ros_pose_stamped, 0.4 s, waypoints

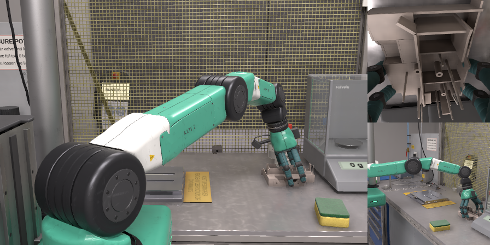R 505 597 27, 32 7 -94, 0 100 7, 91, tips 18 -56 147, 18 51 147, -18 52 147, -18 -54 147. Camera 207 -488 415, -3 98 -21, 100 3 -1
pose: {position: {x: 0.5048, y: 0.5967, z: 0.0268}, orientation: {x: 0.008, y: 0.986, z: 0.037, w: 0.164}}
gripper: {position: 0.0910}
thumb: {thumb_x: 0.0184, thumb_y: -0.0558, thumb_z: 0.1474}
index: {index_x: 0.0184, index_y: 0.0512, index_z: 0.1467}
middle: {middle_x: -0.0184, middle_y: 0.0520, middle_z: 0.1466}
ring: {ring_x: -0.0184, ring_y: -0.0540, ring_z: 0.1465}

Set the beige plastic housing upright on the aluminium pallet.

pose: {position: {x: 0.4933, y: 0.5969, z: 0.0709}, orientation: {x: 0.008, y: 0.985, z: 0.038, w: 0.165}}
gripper: {position: 0.0762}
thumb: {thumb_x: 0.0184, thumb_y: -0.0370, thumb_z: 0.1474}
index: {index_x: 0.0184, index_y: 0.0193, index_z: 0.1438}
middle: {middle_x: -0.0184, middle_y: 0.0190, middle_z: 0.1436}
ring: {ring_x: -0.0184, ring_y: -0.0181, ring_z: 0.1435}
